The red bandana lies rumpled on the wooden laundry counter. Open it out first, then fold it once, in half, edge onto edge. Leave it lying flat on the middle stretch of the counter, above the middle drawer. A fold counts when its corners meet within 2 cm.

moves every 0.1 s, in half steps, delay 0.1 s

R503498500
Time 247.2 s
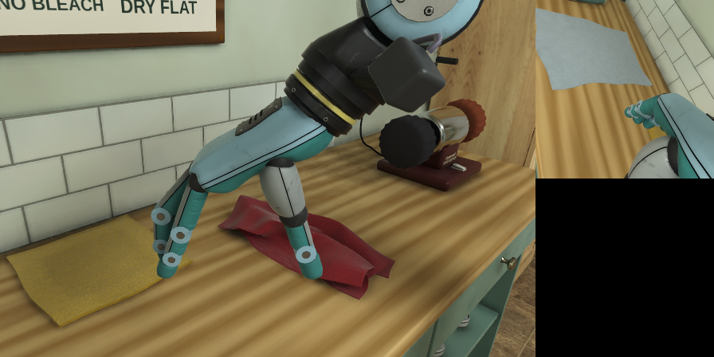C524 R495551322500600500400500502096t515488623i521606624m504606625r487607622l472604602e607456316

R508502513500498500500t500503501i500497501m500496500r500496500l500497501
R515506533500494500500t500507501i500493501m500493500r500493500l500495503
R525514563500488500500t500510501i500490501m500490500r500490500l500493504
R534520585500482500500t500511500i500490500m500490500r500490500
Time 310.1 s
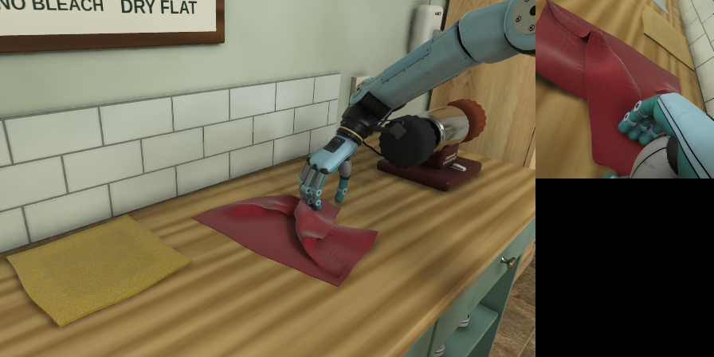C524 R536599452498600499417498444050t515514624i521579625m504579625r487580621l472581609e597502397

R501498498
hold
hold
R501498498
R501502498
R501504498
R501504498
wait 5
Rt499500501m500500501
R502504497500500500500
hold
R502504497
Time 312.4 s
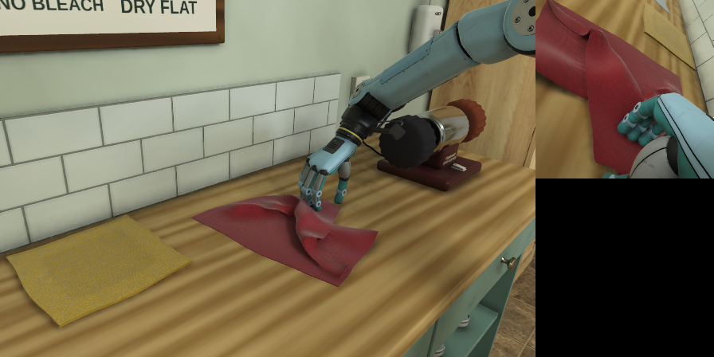C524 R535599452499600500417499444045t515515625i521576626m504575625r488576621l472576609e596502397

R493502492t500506500i500493500m500495500r500495500l500494500
R493502492t500506499i500494500m500495500r500495500l500494500
R493502492t500507499i500493499m500495500r500495500l501495500
R495504494t500507499i500493499m500495500r500495500l501495500
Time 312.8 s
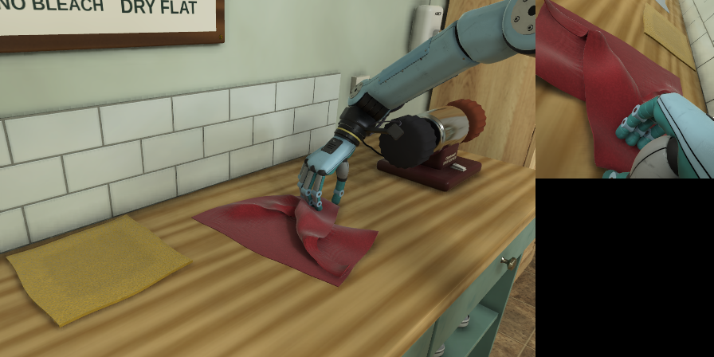C524 R534599451499600500417499444035t515519625i521570626m504569625r488570621l472570609e596502397

R495502494i500494500m500495500r500495500l500495500
R495502494t500505500i500496500m500495500r500495500l500495500
R493502492t500505500i500495500m500495500r500495500l500495500
R493504492t500505500i500495500m500495500r500495500l500495500
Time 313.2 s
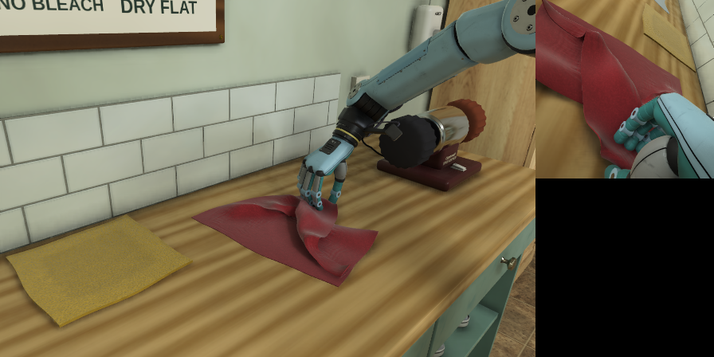C524 R533599451499600499417498444024t515523624i521563625m504563625r488564622l472564609e596502397

R493504492t500506500i500495500m500495500r500495500l500495500
R493504492t500507500i500495500m500495500r500495500l500495500
R493504492t500507500i500495500m500495500r500495500l500495500
R493504492t500509499i500495500m500495500r500495500l500495500
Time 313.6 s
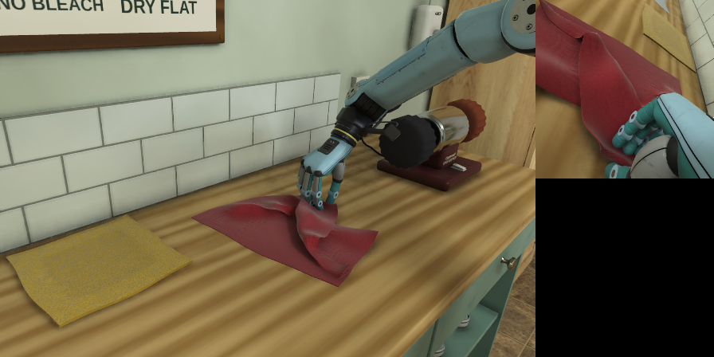C524 R532599450499600500417499445016t515526625i521557625m504557625r488557622l472557609e595502396

R494502491t500509499i500495500m500495500r500495500l500495500
R494502491t500509499i500494500m500495500r500495500l500495500
R494502491t500507500i500495499m500495500r500495500l501495500
Rt500507500i500496499m500495500r500495500
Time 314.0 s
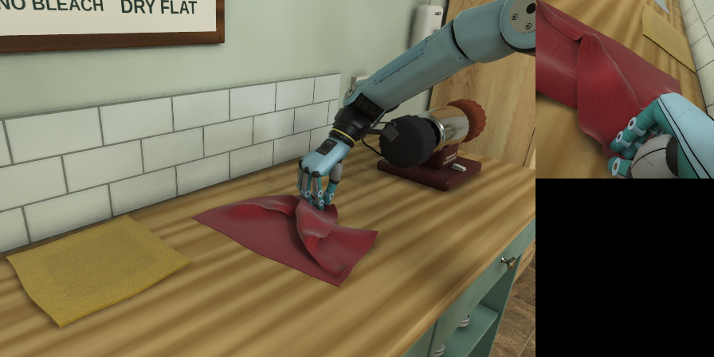C524 R531599449499600500417499444002t515533625i521550626m504550625r487551622l472551609e595502396

R496504495t500508499
Rt500509499
Rt501517495i499493497m500496498
Rt502527490i498488495m500493496
Rt504536484i497483492m501490494
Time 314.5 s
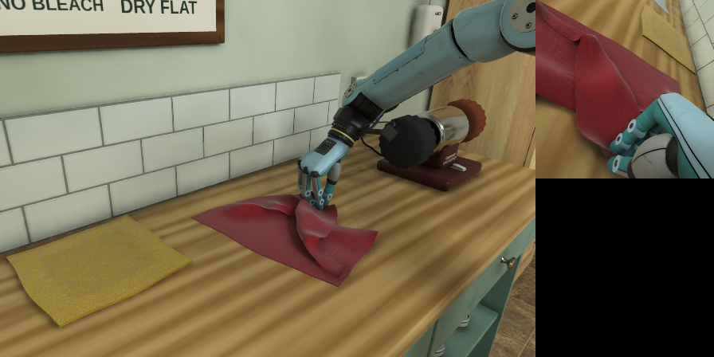C524 R531598449499600500417499444000t515534626i521549625m504548626r487547622l473548609e594501396

hold
Rm502491495
hold
hold
hold
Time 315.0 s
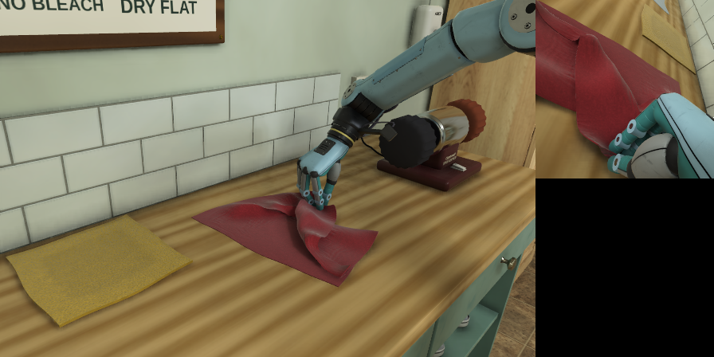C524 R530599449499600500417499444000t515534626i523548625m503548626r487547622l473548609e594502396

R490484497507502490500
R478470496516502482500
R464454495525502473500
R458448496529504471500
R451448496529506471500
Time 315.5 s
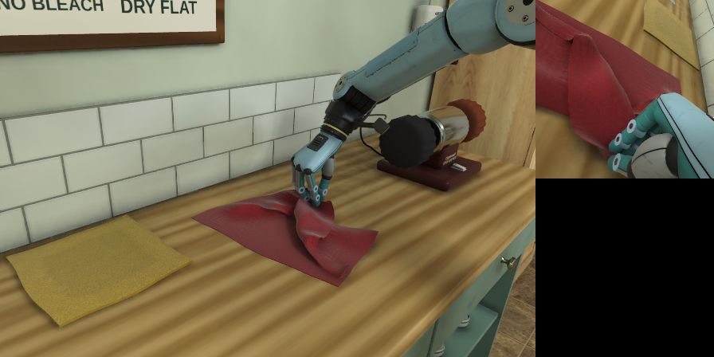C524 R528595449507600507417510445000t516535626i523548625m503548626r487547622l473548609e589498391

R448452494529508471500
R444460491530510473500
R441464489530512473500
R440466488530512473500
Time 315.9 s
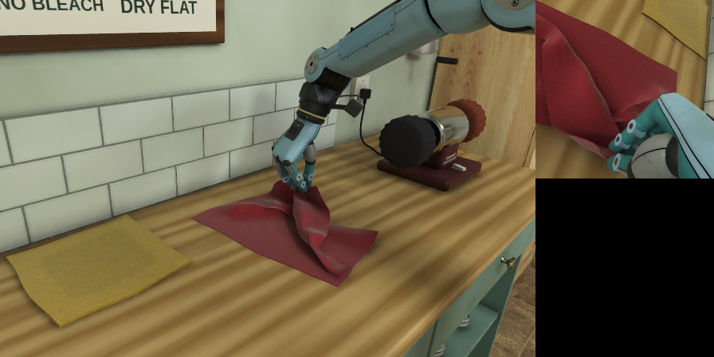C524 R519587449525594522418533453000t516535626i523548625m503548626r487547622l473548609e578493381

R435470487530512473500
R435476484530512473500
R430482481530514473500
R423488473529516474500
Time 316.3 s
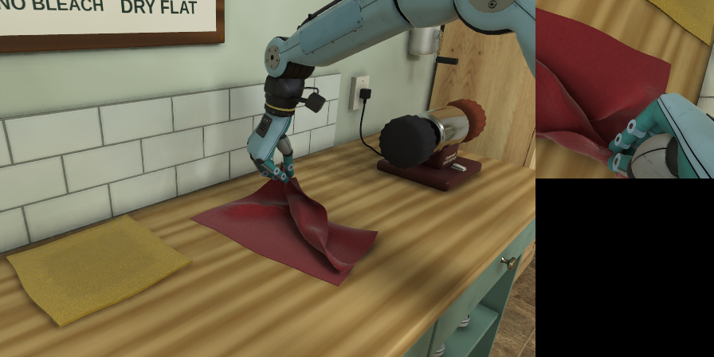C524 R508582447543582537423555468000t516535626i523548625m503548626r487547622l473548609e561494369

R415496467529516477500
R410506461527516480500
R414514459526516482500
R426516463522514484500
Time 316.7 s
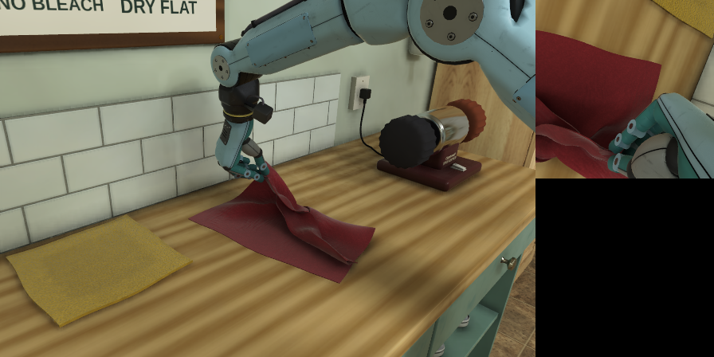C524 R496581443556570544428568483000t516535626i523548625m503548626r487547622l473548609e549500363

R443512470517510487500
R466506482510506493500
hold
hold
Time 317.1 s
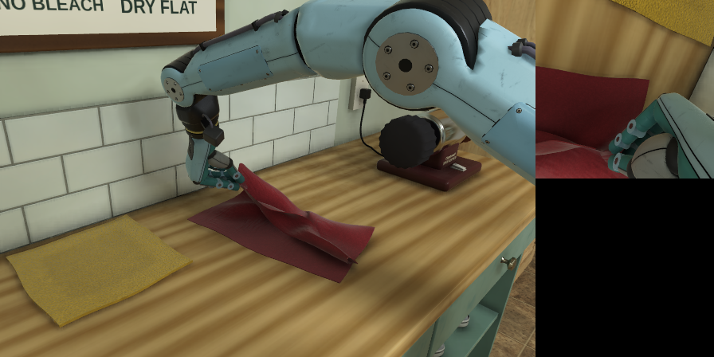C524 R484584438565560547434575496000t516536626i523549625m503548626r487547622l473548609e538511357

hold
hold
hold
R502496497
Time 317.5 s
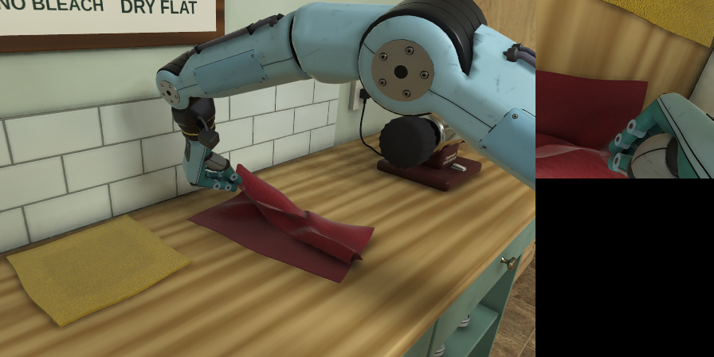C524 R484584438565560547434575497000t516536626i523549625m503548626r487547622l473548609e538511357

hold
hold
hold
hold
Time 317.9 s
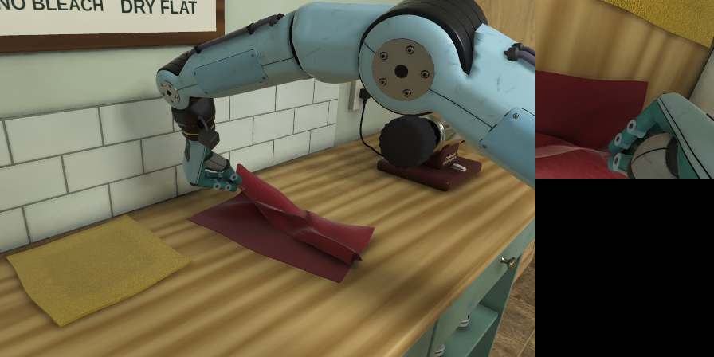C524 R484584438565560547434575497000t516536626i523549625m503548626r487547622l473548609e538511357

hold
hold
R488504496501500498500
R475512494
R463520490
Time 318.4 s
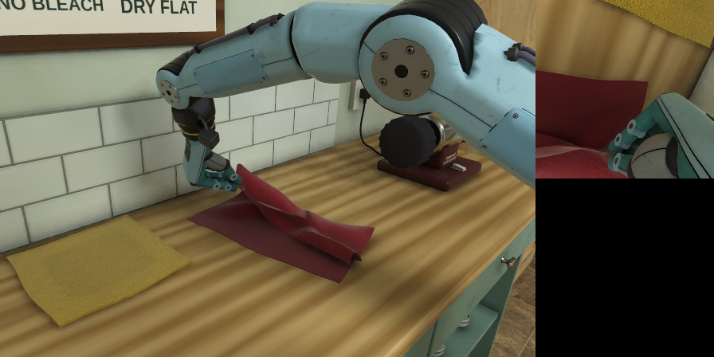C524 R484584438565560547434575497000t516536626i523549625m503547626r487547622l473548609e538511357

R463522490
R466522489
R472522491
R483514493
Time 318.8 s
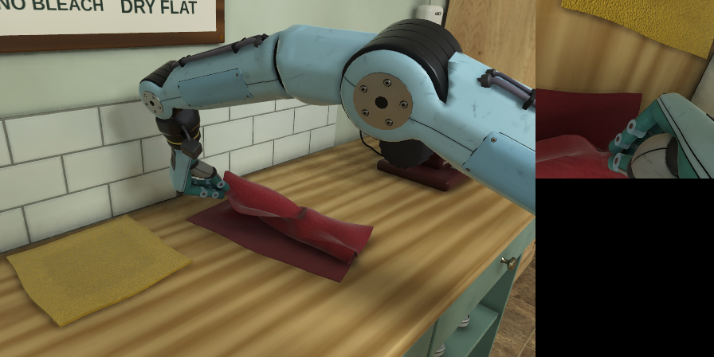C524 R477588436566559547434575497000t516536626i523549625m503547626r487547622l473548609e534519358

R491506496
hold
R501498498
hold
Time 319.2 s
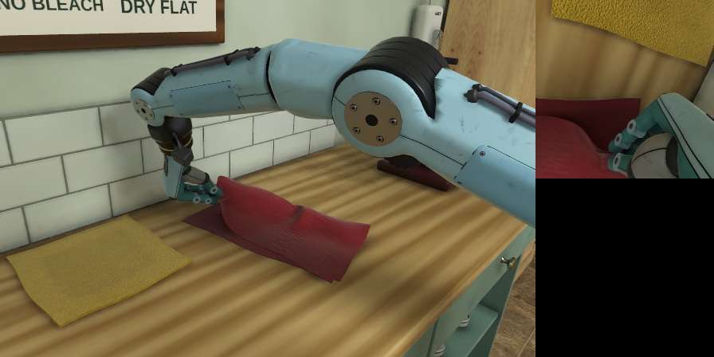C524 R475590436566559547434575497000t516536626i523549625m503547626r487547622l473548609e533523359

hold
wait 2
R496498495
R490502490
R485504487
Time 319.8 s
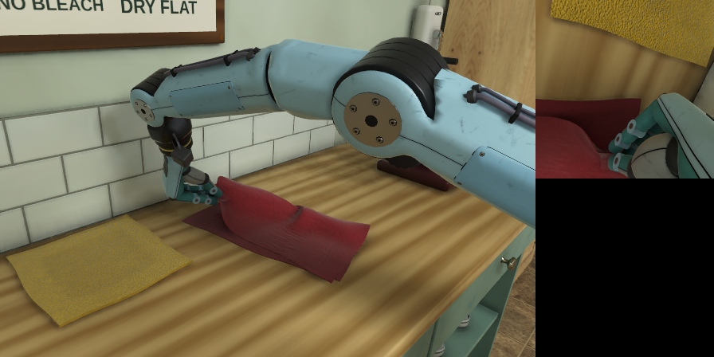C524 R474590435565559547434575497000t516536626i523549625m503547626r487547622l473548609e532523358

R485504487
R490502490
hold
hold
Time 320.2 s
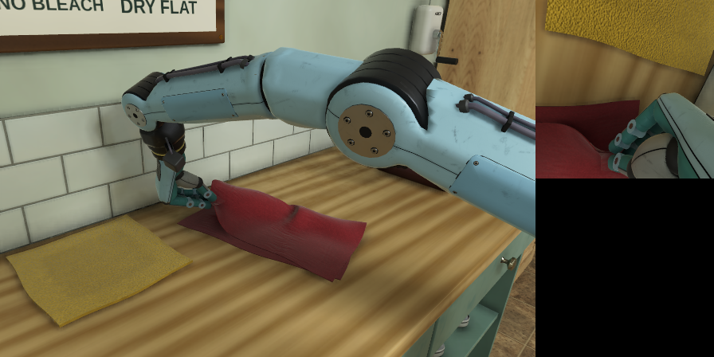C524 R472591433566559547434575497000t516536626i523549625m503547626r487547622l473548609e531526358

hold
Rt503533485i496484492l500501500
Rt502523491i498494497m501500498r499506501l499506501
Rt500501498i499510501m500511501r499515501l498514501
Rt499486499i499517500m500521501r499523500l499526500
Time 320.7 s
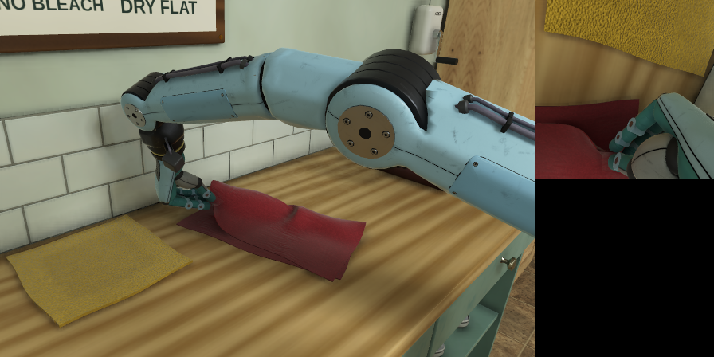C524 R472591433566559547434575497000t516537625i523551626m503550626r487550622l472552610e531526358

Rt499481500i499519500m501524501r500517500l500519499
Ri499516499m501514499r501508499
Rt500494500m501506499r501506499l501504499
Ri500503500
